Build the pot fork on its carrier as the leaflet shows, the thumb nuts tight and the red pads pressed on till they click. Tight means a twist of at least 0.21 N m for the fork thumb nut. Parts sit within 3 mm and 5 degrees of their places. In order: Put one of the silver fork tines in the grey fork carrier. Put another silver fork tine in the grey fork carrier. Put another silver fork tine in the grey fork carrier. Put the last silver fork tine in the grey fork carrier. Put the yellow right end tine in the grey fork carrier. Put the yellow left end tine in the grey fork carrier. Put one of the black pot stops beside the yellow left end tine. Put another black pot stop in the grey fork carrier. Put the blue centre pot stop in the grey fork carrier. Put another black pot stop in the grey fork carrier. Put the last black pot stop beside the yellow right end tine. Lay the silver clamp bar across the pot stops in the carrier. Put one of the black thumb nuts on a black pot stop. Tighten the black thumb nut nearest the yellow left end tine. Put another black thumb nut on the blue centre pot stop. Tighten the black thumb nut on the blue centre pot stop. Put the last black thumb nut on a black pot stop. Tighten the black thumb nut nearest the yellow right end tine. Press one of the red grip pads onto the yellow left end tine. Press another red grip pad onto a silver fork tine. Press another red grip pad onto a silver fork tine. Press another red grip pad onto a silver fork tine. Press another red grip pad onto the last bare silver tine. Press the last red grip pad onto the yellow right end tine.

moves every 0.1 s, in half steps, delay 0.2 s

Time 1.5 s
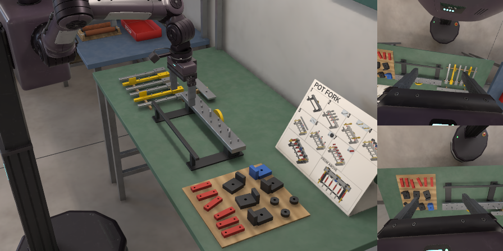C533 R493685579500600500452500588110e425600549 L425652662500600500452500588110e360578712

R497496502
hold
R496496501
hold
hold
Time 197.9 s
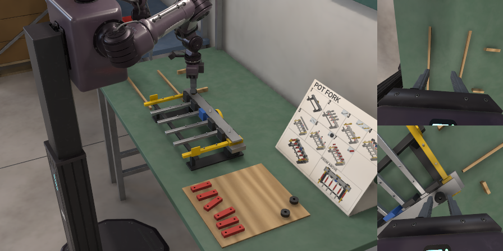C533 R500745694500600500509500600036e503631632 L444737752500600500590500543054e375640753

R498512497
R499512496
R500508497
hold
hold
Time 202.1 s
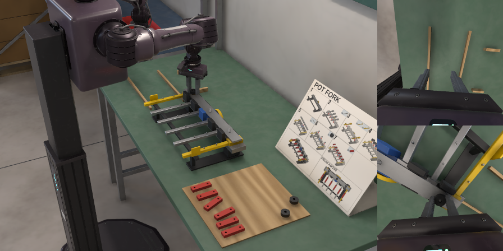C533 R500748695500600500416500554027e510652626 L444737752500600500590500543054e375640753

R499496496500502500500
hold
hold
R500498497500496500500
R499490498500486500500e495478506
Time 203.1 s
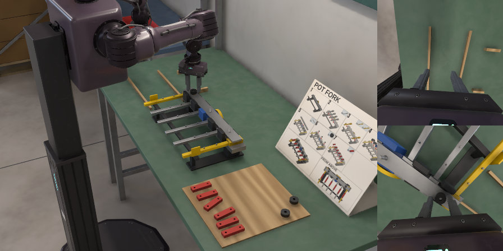C533 R500745694500600500403500523036e509645627 L443737752500600500590500543054e375641753

R500498497500394500500
R498498497500392500500
R498498497500392500500
R498498497500392500500
R499498496500392500500
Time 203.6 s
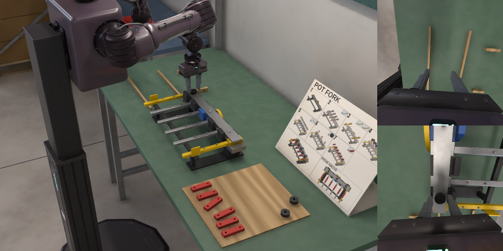C533 R500745694500600500436500423036e507638629 L444737752500600500590500543054e375640753

R500498497500392500500e490488510
R500498497500392500500e495500506
R499500496500392500500e495500506
R499500496500392500500e496502505
R499498498502392499500e498504504
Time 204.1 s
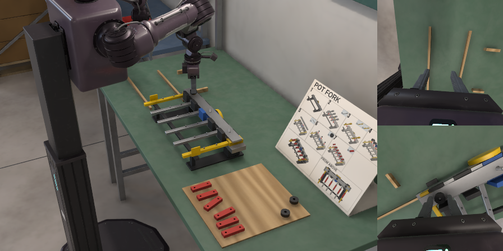C533 R500745694500600500534500406036e505634631 L444737752500600500590500543054e375640753

R499498498502392499500e500508503
R498498497500392500500e498506504
R499498496500392500500e495500506
R500498497500392500500e496504505
R499498498500392500500e498506504
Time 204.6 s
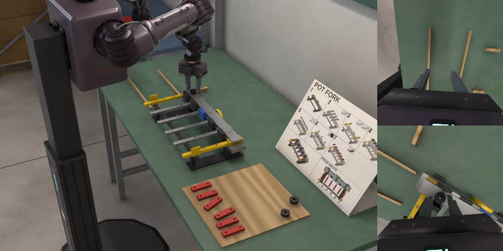C533 R500745694500600500596500471036e505634631 L444737752500600500590500543054e375640753

R499498496500392500500e498506504
R499498496500392500500e496502505
R499498496500392500500e495500506
R499498498500392500500e498506504
R499498498500396500500e498506504
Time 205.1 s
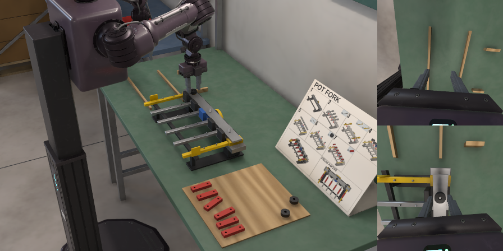C533 R500745694500600500566500575036e505634631 L444737752500600500590500543054e375640753

R500498497500412500500
R499500496500432500500
R498498497500462500500
R498498497500488500500
hold
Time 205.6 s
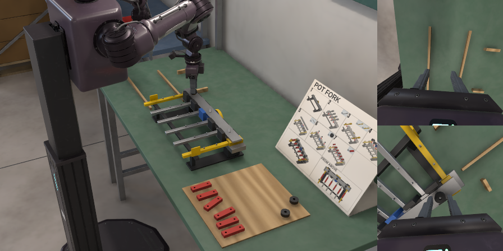C533 R500745694500600500509500600036e504632632 L443737752500600500590500543054e375640753

hold
R499506496
R499512496
R498512497
R499508498
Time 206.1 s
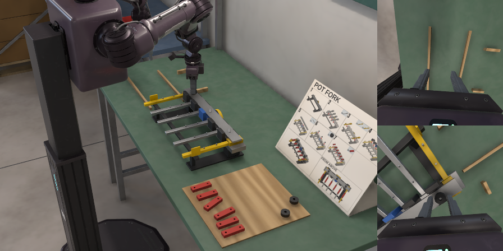C533 R500747694500600500509500600036e504633632 L444737752500600500590500543054e375640753

hold
hold
R499498496500500500464
hold
hold
hold
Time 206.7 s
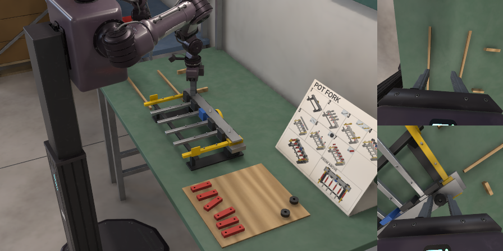C533 R500748694500600500509500600032e503633633 L444737752500600500590500543054e375640753

hold
hold
R498498497500504500500
R499498496500522500500
R498498497500546500500
R498498497500574500500
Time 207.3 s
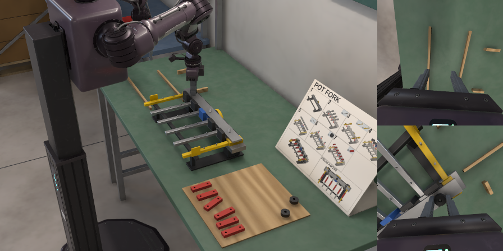C533 R500748694500600500522500598029e504634632 L444737752500600500590500543054e375640753

R498498497501594502500
R498498497501602502500
R498498497500604500500
R498498497500604500500
R499498498500604500500
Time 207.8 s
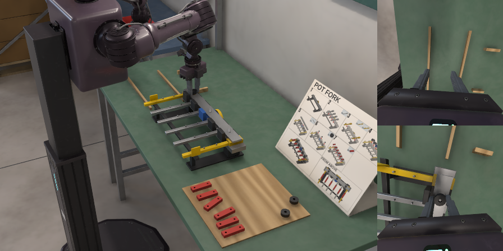C533 R500748694500600500591500542028e508642629 L444737752500600500590500543054e375640753

R500498497500604500500
R500498497503604500500
R500498497502602499500
R500498497500602500500e497512500
R500498497500604500500e496506505
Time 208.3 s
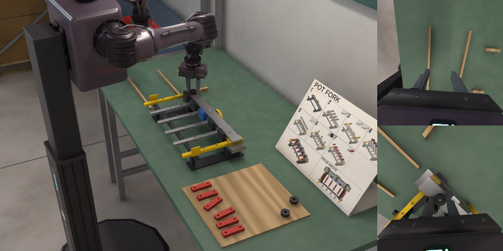C533 R500748694500600500585500448028e510651626 L443737752500600500590500543054e375640753

R500498497500604500500e497504502
R500498497500604500500e496500505
R502498496500604500500e497500502
R502498496502604499500e498498504
R502498496502604499500e498498504
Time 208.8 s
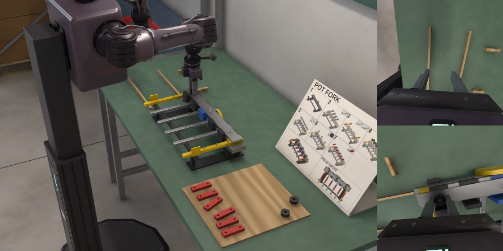C533 R500748695500600500512500401028e510652626 L443737752500600500590500543054e375640753

R502498496500604500500e497500502
R501498494500604500500e496494505
R501498494500604500500e497500507
R501498494500604500500e497502507
R501498494500604500500e497500502
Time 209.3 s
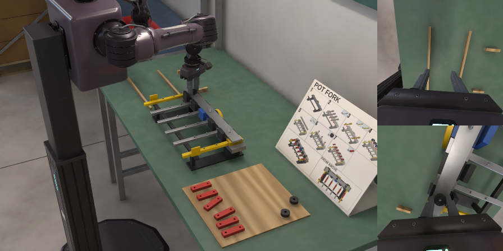C533 R500748695500600500423500436028e510651626 L443737753500600500590500543054e375640753

R501498494500602500500e497502502
R501498494500592500500e496498505
R501498494500582500500
R500498493500570500500e498504504
R499498496500560500500e495494511
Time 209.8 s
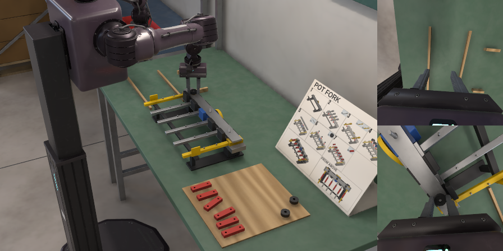C533 R500748695500600500402500520029e510651626 L443737752500600500590500543054e375640753

R500498497500548500500
R500498497500534500500
R500498497500518500500
hold
hold
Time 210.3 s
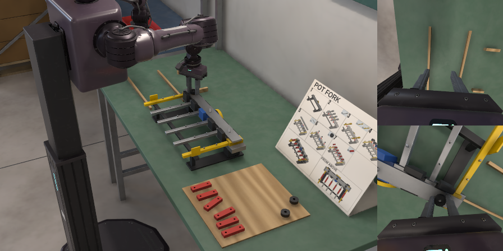C533 R500748694500600500417500556027e510652626 L444737752500600500590500543054e375641753

R499498496500500500510
R499498496500500500508
hold
hold
hold
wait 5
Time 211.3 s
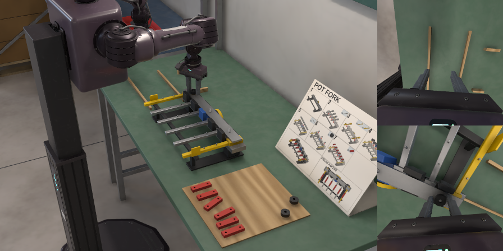C533 R500748694500600500417500556035e510652626 L444737752500600500590500543054e375641753

R499496498502498499500
R500488497502486499500
R499482496500472500500
R499486496500450500500
R498494497500430500500e492472513
R499498498500412500500
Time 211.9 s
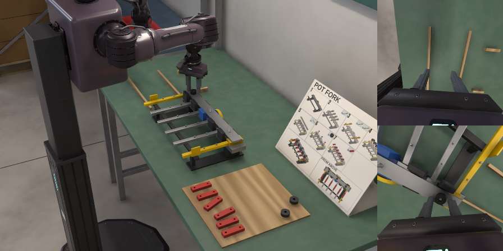C533 R500746694500600500409500542035e510649626 L444737752500600500590500543054e375641753

R499498498500398500500
R498498497500392500500
R499498496502392499500e486468515
R499498496502392499500
R499498496500392500500
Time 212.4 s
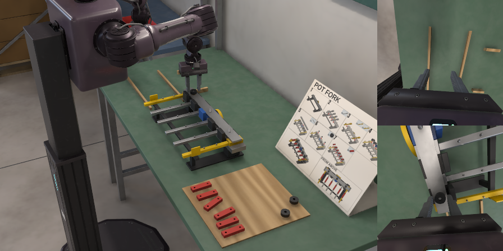C533 R500745695500600500411500454035e508640628 L443737752500600500590500543054e375640753

R499498498500392500500
R499498498500392500500e487484512
R498498497500392500500e493498507
R499500496502392499500e498506504
R500498497502392499500e500508503
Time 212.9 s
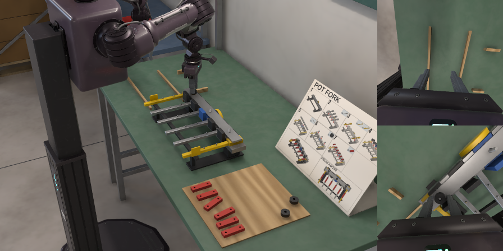C533 R500745694500600500495500400035e505634631 L443737752500600500590500543054e375640753

R500498497500392500500e496504505
R499498496500392500500e496502505
R498498497500392500500e498504504
R499498498500392500500e498506504
R499500498500392500500e496504505
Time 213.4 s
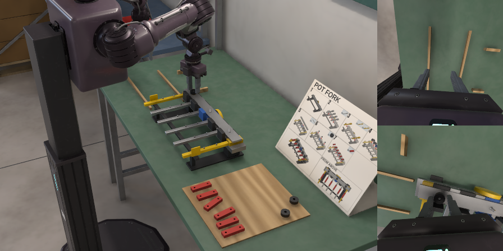C533 R500745694500600500583500445035e505634631 L444737752500600500590500543054e375640753

R499500496500392500500e495500506
R498498494500392500500e500502500
R498498494500392500500e498506504
R499498496500392500500e498506504
R500498497500392500500e498506504
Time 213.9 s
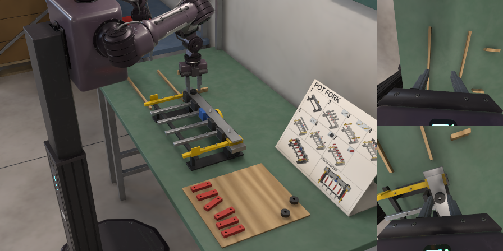C533 R500745694500600500590500544035e505634631 L443737752500600500590500543054e375640753

R499500498500394500500
R499500498500410500500
R499498498500432500500 L498498497
R499496496500464500500
R499498496500488500500
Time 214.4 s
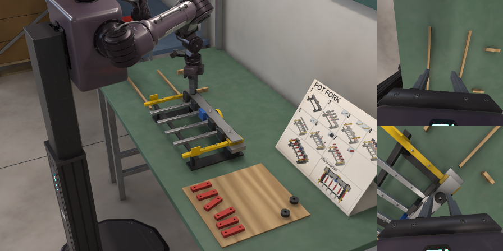C533 R500746695500600500513500599035e503631632 L443737752500600500590500543054e375640753

R499500496
hold
hold
R498504497
R498510497
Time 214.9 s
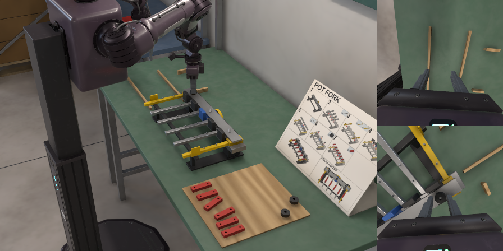C533 R500746694500600500507500600035e503630633 L444737752500600500590500543054e375640753

R499510498
R500506497
hold
R499500496
R498500497502500499465
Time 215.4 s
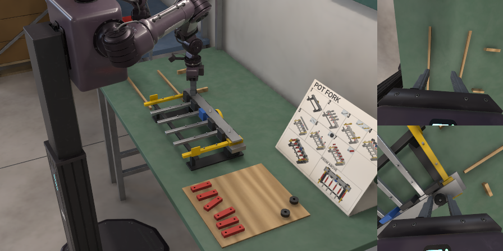C533 R500748694500600500507500600035e503632633 L443737752500600500590500543054e375640753

hold
R500498497
hold
hold
hold
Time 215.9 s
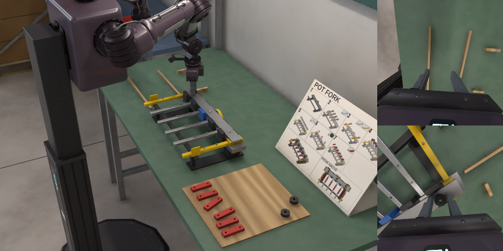C533 R500748695500600500507499600029e503632633 L443737752500600500590500543054e375640753

R499498496500504500500
R499498496500524500500
R499498496500546500500e514534492
R499498496501564502500
R499498496501570502500e515538489
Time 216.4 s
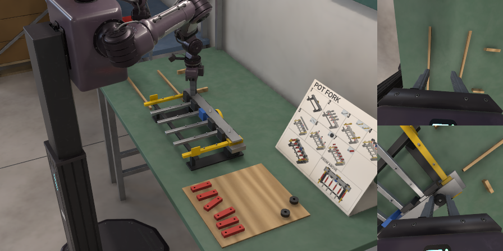C533 R500748695501600500524500597029e504635632 L443737752500600500590500543054e375640753

R499498496500566500500
R499498496500556500500
R498498497500532500500
hold
hold
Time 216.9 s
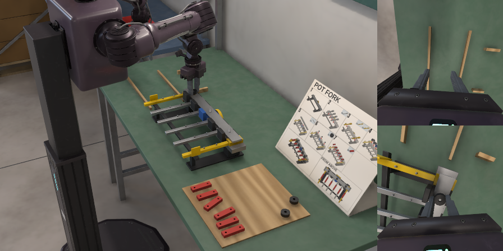C533 R500748694500600500569500573027e507641629 L444737752500600500590500543054e375640753

hold
hold
hold
R496498498
hold
hold
R496498498500502500510
R496498498500502500508
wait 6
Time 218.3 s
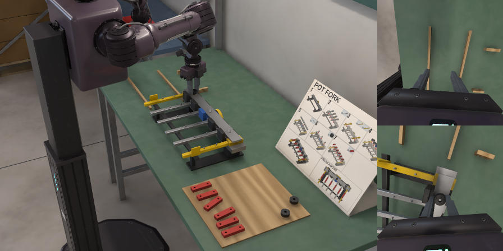C533 R500748695500600500570500572034e507641630 L444737752500600500590500543054e375640753

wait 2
R495490496501500502500
R496480495501500502514
R501470487
R507470475501502502500
R522480452501508502500
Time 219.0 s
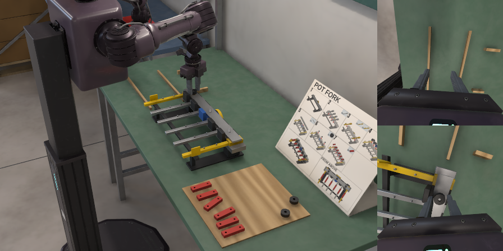C533 R501745694500600500570499571035e508639628 L444737752500600500590500543054e375640753

R537494429498512501500
R547500414498512501500
R552500408500514500500
R551500404500516500500
R550500402500514500500
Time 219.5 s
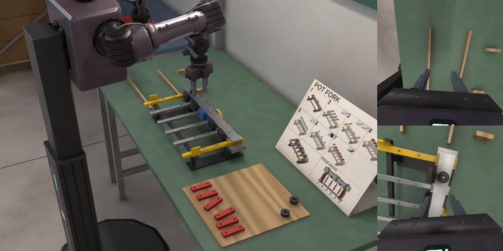C533 R511742675500600501577500564048e518636610 L444737752500600500590500543054e375640753

R550500402500514500500
R551498404498516501500
R551500404498516501500
R552500405500514500500
R551500404500514500500
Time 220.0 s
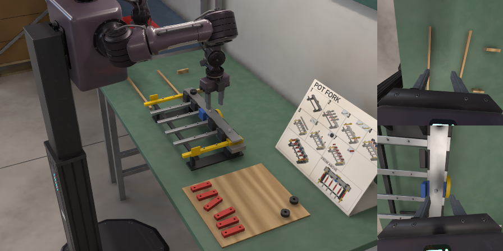C533 R526743649499600501586500552048e523634585 L443737752500600500590500543054e375640753

R550500402500516500500e492514417
R551500404500516500500e488528415
R551500404500514500500e483524421
R551500404500514500500
R550500405500516500500
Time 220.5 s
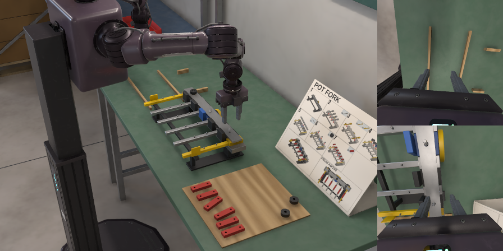C533 R540743623499600501592500539048e520638560 L444737752500600500590500543054e375641753

R552500405499516498500e479518446
R551500404497514500500e480520455
R550500405498514501500e481510464
R550500405500516500500e482506468
R552498405500516500500e486504478
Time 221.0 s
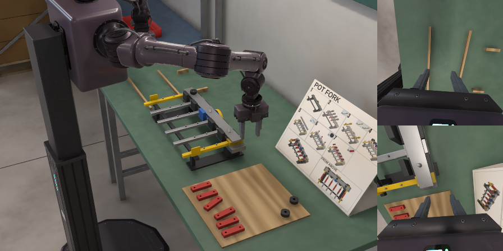C533 R555743597499600501597501525048e513641545 L444737752500600500590500543054e375640753

R551498406500516500500e491502484
R551498406499514498500
R550502405499514498500
R550510405500516500500
R549518408500516500500
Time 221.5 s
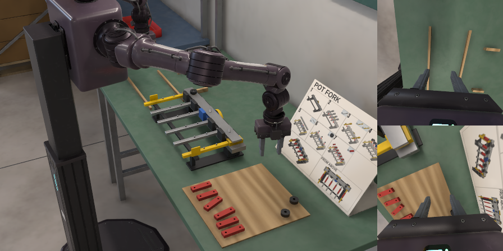C533 R569743573499600501599501512048e510643540 L444737752500600500590500543054e375640753

R545538416499514498500
R539556427499512498500
R525566450499508498500
R513564471499504498500
R503548488
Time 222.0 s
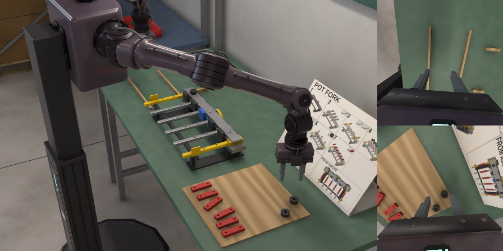C533 R581754550499600501600501499048e515651548 L444737752500600500590500543054e375640753

R499528498
R497512502
hold
R497498500
hold
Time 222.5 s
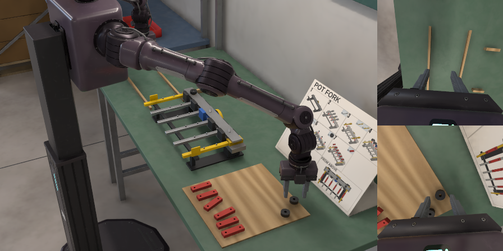C533 R583764548499600501600501498048e516656553 L444737752500600500590500543054e375640753

hold
hold
hold
R496496501
R495496504
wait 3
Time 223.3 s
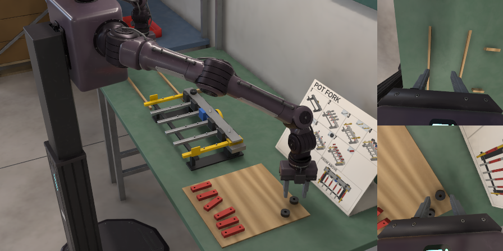C533 R583764548499600501600501498048e516656552 L444737752500600500590500543054e375640753

R497498500500506500500
R497498500499514498500
R496500501499526498500
R496506501500538500500
R496520501500536500500
